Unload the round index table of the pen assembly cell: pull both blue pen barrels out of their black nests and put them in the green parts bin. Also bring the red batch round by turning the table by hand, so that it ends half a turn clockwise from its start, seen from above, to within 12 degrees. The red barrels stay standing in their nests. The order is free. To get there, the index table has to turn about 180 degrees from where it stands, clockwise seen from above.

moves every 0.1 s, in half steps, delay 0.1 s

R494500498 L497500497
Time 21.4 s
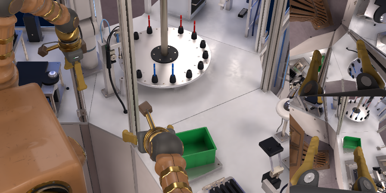C544 R494729459481562576598508518100e503686340 L438749537499600499455501589100e410641486

R494492498 L496492499
R496478499e517488520 L496478499e532492520
R496460499e517472520 L496460499e532474520
R496444499e517456520 L498442501e528458518
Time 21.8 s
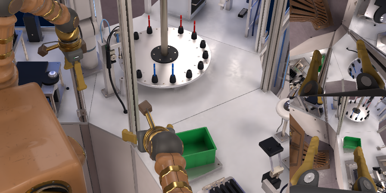C544 R494727459481562576598509518100e503685340 L437748537498600499455500589100e410641485

R494438498e515452519 L496434501e527454516
R494440498e515452519 L498436501e527454516
R494448498e517456520 L498442499e528456518
R496464499e521464521 L500458500e532462526
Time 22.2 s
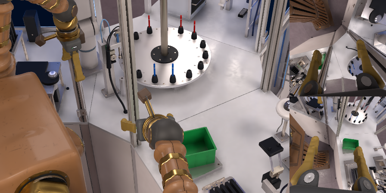C544 R494716459481562576598508518100e502674340 L437737537497600498455500589100e410630485

R496482499 Le532480526
hold
hold
hold
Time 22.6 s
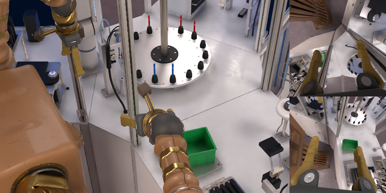C544 R494714459481562576598509518100e503671340 L438734537499600499455500589100e410626486

hold
R505498497501508498500 L504504487496494501460
R518500497499516498500 L516514473492486500460
R531500494499524498500 L528526460487476502460
R540500493498528499500 L540536455485470502460
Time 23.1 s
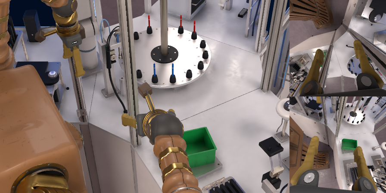C544 R496714459484562577599508514100e502670340 L439735535499600497452502588077e411627486

R545500490498532499500 L546542463483464501475
R546500486499534498500 L547546476485462500500
R544500484499534498500 L547550497488460499500
R545500482497534497500 L545554517494460498500
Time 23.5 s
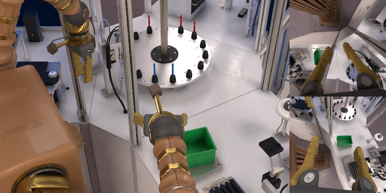C544 R504714458498563578600508497100e498666338 L447742529499599488436509576032e419629490

R545500480497534497500 L541558537498462499500
R546500478497536497500 L536558554501464498500e588562571
R545500473499536498500e500478521 L529556571505466497500e581566571
R544500471499534498500e510496515 L522554581509468498500e573568571
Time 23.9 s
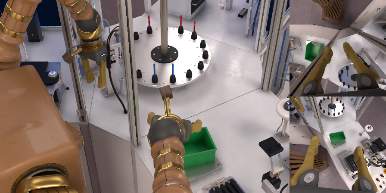C544 R514715454516564575596506474100e493660337 L456753536502599485419511557032e432637503

R542500469499534498500e515504513 L516552588511470499500e564568568
R543500467499532498500e515502515 L511548591513474499500
R536500471499528498500e514500517 L506542587513478499500
R526498476499522498500e518504518 L501534577513482499500
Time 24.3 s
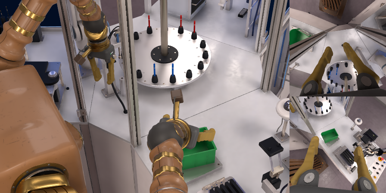C544 R522715449531564570590505456100e492662335 L459762550504599491410508543032e438645513

R513498483498514499500e521502523 L498520551509488498500
R503498490498508499500
hold
hold
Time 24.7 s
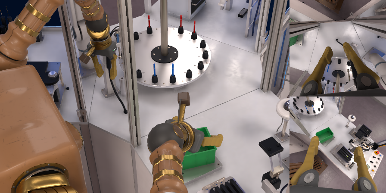C544 R525715447537564567586504449100e492663334 L460766559505600495407507537032e439648517

hold
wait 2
R495498496
R491498495 L494496498
hold
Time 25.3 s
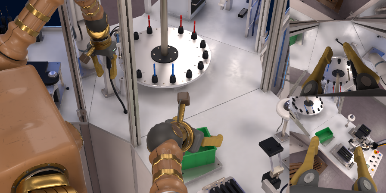C544 R525715447537564567586504449100e492663334 L460766559505600496407507537032e439648517

hold
hold
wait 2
L496500501502498501500
L499502502502492499500
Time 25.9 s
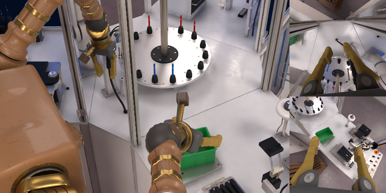C544 R524715447537564567586504449100e492663334 L459766559505600496407506537032e439648517

L503504505502484499500e526528505
L507506506503476497500
L512508510505466497500e526532510
L515510513506458495500e528532510
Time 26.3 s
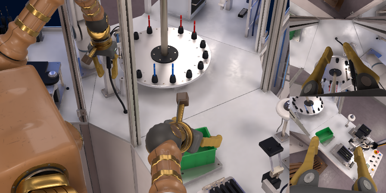C544 R524715447537564567586504449100e492663334 L461767560506600498404507528032e440648517

L520512516506450495500e528534512
L522514517507442492500e530536513
L526514518507434490500e530538513
L529514521508428488500e530538513
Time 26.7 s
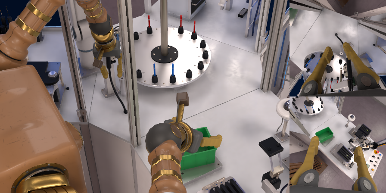C544 R524715447537564567586504449100e492663334 L466769563510599505401510493032e440650520

L533514522506422485500e529540515
L537516523506416481500e531542515
L539516524504412478500e532544513
L538514526503410474500e532544513
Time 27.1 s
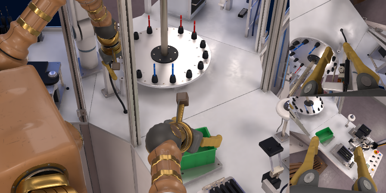C544 R524715447537564567586504449100e492663334 L473772567514598514417520449032e440652523

L539512524502408471500e532544511
L541508524499406466500e532544511
L541508524498406464500e533544509
L539508524497406462500e533546509
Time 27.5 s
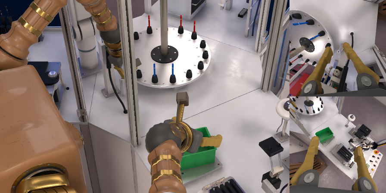C544 R524715447537564567586504449100e492663334 L479774571520595523453530417032e441655525

L537506523495410461500e533546508
L534504520493412460500
L532502520491416458500
L530500519491422458500e533542501
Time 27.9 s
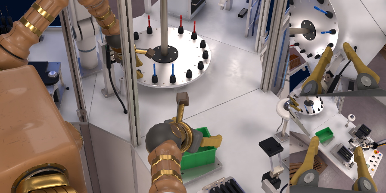C544 R524715447537564567586504449100e492663334 L487775575527591532509531405032e441658529

L525500520491428460500e536542498
L522498517490434462500e540542491
L521496514492440464500
L515496513490446468500
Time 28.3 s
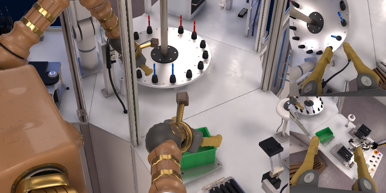C544 R524715447537564567586504449100e492663334 L494775578533585541557516420032e441660532

L509498511491454473500e533536493
L505498512494464477500e534534489
L502498507495474482500e535534485
L500498506498482487500
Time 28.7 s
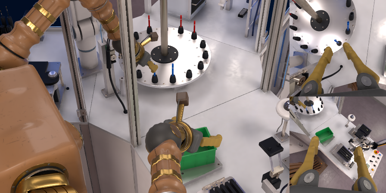C544 R524715447537564567586503449100e492663334 L496775580535582544575504434032e441662533

L495498503498488493500
hold
hold
hold
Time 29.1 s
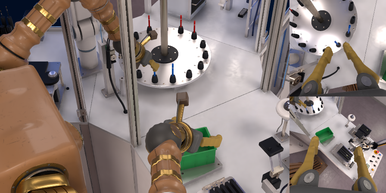C544 R524715447537564567586504449100e492663334 L497774580536582545579500439032e442662533

L495518511502498501500e537546494
L498536522499494502500e544564500
L501550532499494502500e549580504
L505550535
L502546528
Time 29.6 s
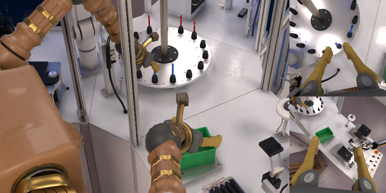C544 R524715447537564567586504449100e492663334 L499780584534582546580500440032e444669536

L500536523
L494522513
hold
hold
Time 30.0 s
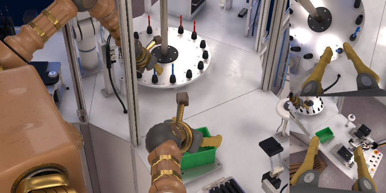C544 R524715447537564567586504449100e492663334 L501786587534582546580500440032e445674538

L487502501502498501468
hold
hold
L485502502
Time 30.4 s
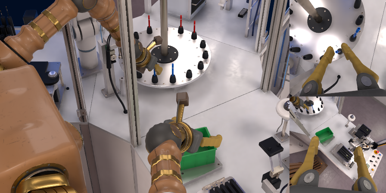C544 R524715447537564567586504449100e492663334 L501786587534582547580500441005e445674538

hold
hold
L485500502
L485486502
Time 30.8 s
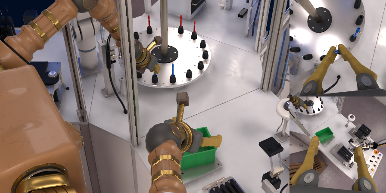C544 R524715447537564567586504449100e492663334 L501786587534581547580500441004e445674538

L485470502
L485456502
L485454500
L485468502
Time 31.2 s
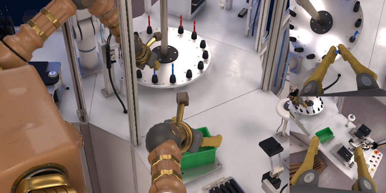C544 R524715447537564567586504449100e492663334 L501781587535581547580500440004e445671536

hold
hold
hold
hold
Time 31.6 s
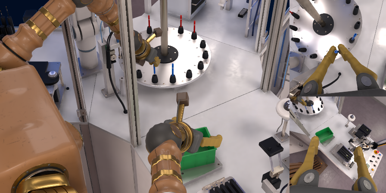C544 R524715447537564567586504449100e492663334 L501777587534582547580500441004e445668534

hold
L458500480503508511500
L429498457507518521500
L402496434511528528500
L387498424511530532500e513476462
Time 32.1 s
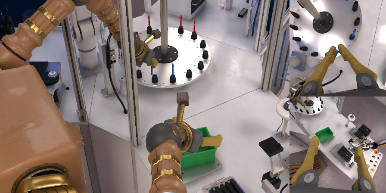C544 R524715447537564567586504449100e492663334 L497777584533582546577505437004e443665533

L381504416510526532500e519480456
L381510414508520531500e527488451
L380518411505510526500e529498456
L380526411502502523500e533510466
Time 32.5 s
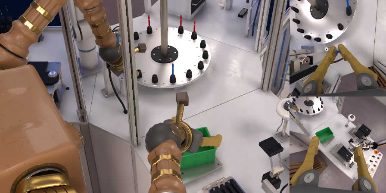C544 R524715447537564567586504449100e492663334 L479777570526585546564521426004e440658530

L380536411499492518500e535524479
L384544410496486513500e538536492
L398544406493486510500e539544495
L415540396491492510500e543544487
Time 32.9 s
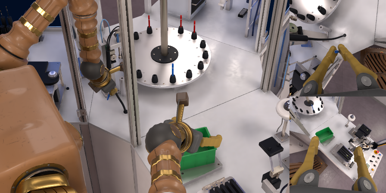C544 R524715447537564567586504449100e492663334 L460782555516587547562528427004e442658529

L444530384487502509500e547534468
L473518376487512511500e550520444
L510504372485522510500e547500416
L537494373487528511500e541484393
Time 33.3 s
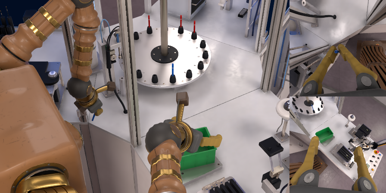C544 R524715447537564567586503449100e492663334 L450788534511591540560526425004e450664523

L559486375488534507500e529476392
L572482379493538504500e521476398
L586478390498542501500e513482418
L597474403503544497500e507490446
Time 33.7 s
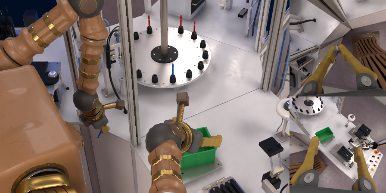C544 R524715447537564567586504449100e492663334 L459786515513593533545524414004e453660510

L607470427509544492500e505500476
L612468451514544487500e506504487
L614466479517542486500e505510510
L616466496517542484500e505510512
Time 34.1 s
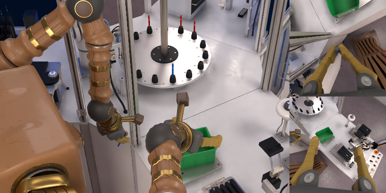C544 R524715447537564567586504449100e492663334 L477781501524591532523527406004e453658502

L619466512515540485500
L623466521515540485500
L623470527517538490500e511524518
L618476532518536495500e519532514
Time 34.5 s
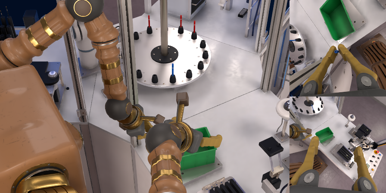C544 R524715447537564567586504449100e492663334 L498776502539586532502535406004e453658502

L601484533517530499500e523536507
L579488529515522500500e523538507
L547492518508514500500e519534512
hold
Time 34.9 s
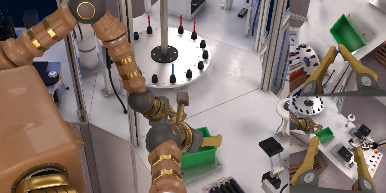C544 R524715447537564567586504449100e492663334 L517773507547582533485544411004e455660503

L501498504
hold
hold
hold
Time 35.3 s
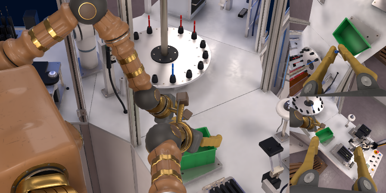C544 R524715447537564567586504449100e492663334 L521772509548582532482545412004e455661504

hold
hold
L492502500
hold
L492502500
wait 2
R497502497 L494504500
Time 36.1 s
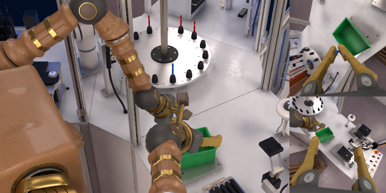C544 R524715447537564567586504449100e492663334 L521772509548582532483545412004e455661504

R497512497e518506526 L494514500e514536502
R497528497e518522526 L494530500e512552501
R494544498e518538526 L494546498e514568502
R494558498e521546527 L494558498e515580504
